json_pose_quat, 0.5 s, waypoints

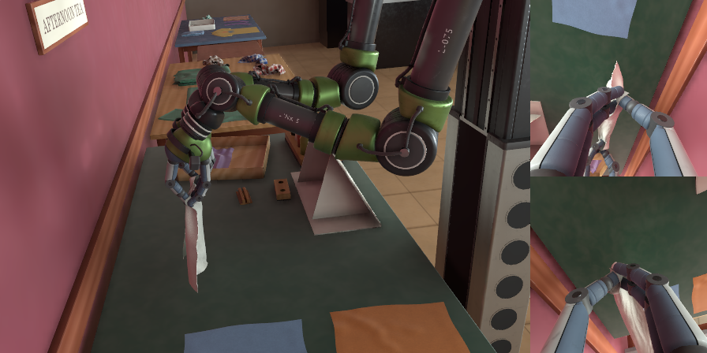R 547 -151 239, -2 0 -100, -96 30 2, 0, tips 0 -4 145, 12 2 146, -12 3 148. L 560 31 279, 11 -5 -99, 99 8 11, 0, tips 0 6 145, 12 -1 147, -12 -3 148. Base. Camera 479 959 743, -8 -90 -42, -99 12 -7
{"right": {"position": [0.547, -0.151, 0.239], "rotation": [0.007, 0.593, -0.805, -0.006], "gripper": 0.000, "thumb": [0.000, -0.004, 0.145], "index": [0.012, 0.002, 0.146], "middle": [-0.012, 0.003, 0.148]}, "left": {"position": [0.560, 0.031, 0.279], "rotation": [0.060, 0.678, 0.732, 0.019], "gripper": 0.000, "thumb": [0.000, 0.006, 0.145], "index": [0.012, -0.001, 0.147], "middle": [-0.012, -0.003, 0.148]}, "base": [0.000, 0.000, 0.000]}

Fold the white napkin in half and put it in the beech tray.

{"right": {"position": [0.578, -0.135, 0.204], "rotation": [0.001, 0.605, -0.796, 0.000], "thumb": [0.000, 0.016, 0.134], "index": [0.012, -0.012, 0.139], "middle": [-0.012, -0.015, 0.138]}, "left": {"position": [0.583, 0.049, 0.239], "rotation": [0.050, 0.672, 0.738, 0.016], "thumb": [0.000, -0.014, 0.134], "index": [0.012, 0.015, 0.138], "middle": [-0.012, 0.015, 0.138]}}
